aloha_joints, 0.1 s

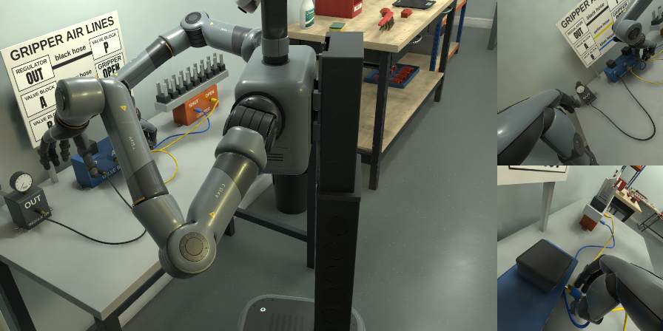R joints 89 50 -99 85 -89 91 -14, 534 -160 904, 15 16 -98, -39 -90 -20, 23, tips 17 27 123, 25 66 125, 6 67 124, -13 41 67. L joints 15 62 21 136 80 -99 18, 457 299 1138, 0 1 -100, -91 42 0, 96, tips 17 13 122, 29 -106 123, 6 -107 125, -18 -107 121. Torso joints 653. Base. Camera -122 1115 1687, 19 -83 -53, -98 -19 -6
[0.254, 1.085, 0.363, 2.366, 1.396, -1.733, 0.318, 1.00, 0.017, 0.013, 0.122, 0.029, -0.106, 0.123, 0.006, -0.107, 0.125, -0.018, -0.107, 0.121, 1.560, 0.880, -1.722, 1.488, -1.554, 1.587, -0.239, 0.24, 0.017, 0.027, 0.123, 0.025, 0.066, 0.125, 0.006, 0.067, 0.124, -0.013, 0.041, 0.067, 0.653, 0.000, 0.000, 0.000]

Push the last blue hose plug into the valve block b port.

[0.254, 1.085, 0.363, 2.366, 1.396, -1.733, 0.318, 1.00, 0.017, 0.013, 0.122, 0.029, -0.106, 0.123, 0.006, -0.107, 0.125, -0.018, -0.107, 0.121, 1.560, 0.882, -1.722, 1.491, -1.554, 1.587, -0.239, 0.23, 0.017, 0.029, 0.123, 0.025, 0.064, 0.125, 0.006, 0.065, 0.124, -0.013, 0.041, 0.066, 0.653, 0.000, 0.000, 0.000]
